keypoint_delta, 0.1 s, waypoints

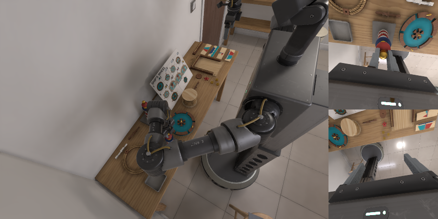R 307 615 910, 0 100 0, 49 0 87, 110. L -99 883 383, 2 100 0, 59 -1 80, 20. Base. Camera 1118, -12 84 53, 99 14 0

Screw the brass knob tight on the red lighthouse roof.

R500500500500500500500499500 L500500501496501487502501510 B500500500
